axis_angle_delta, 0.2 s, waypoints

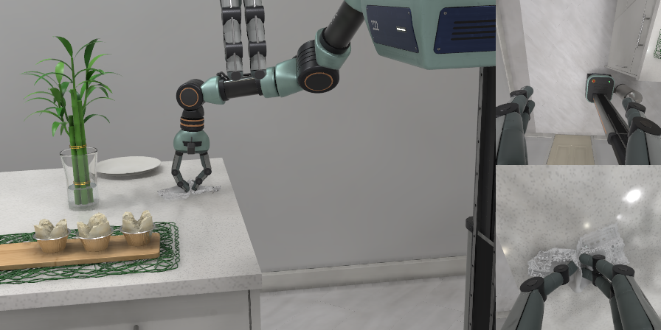R 454 -584 934, 8 -5 -100, 100 0 8, 2, tips 0 -10 145, 12 9 146, -12 9 146. L 412 361 1343, 0 0 -100, 0 -100 0, 126, tips 0 75 145, 12 -74 147, -12 -74 147. Camera 485 1097 1415, -10 -96 -25, -99 12 -4

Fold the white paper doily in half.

right position: 0.0 0.1 -0.9; rotation: 0.74 0.68 0.02 2.6; gripper: 1.6; thumb: 0.0 -0.9 0.1; index: 0.0 0.7 0.1; middle: 0.0 0.7 0.0
left position: 0.0 0.0 0.0; rotation: -0.48 -0.87 -0.04 0.1
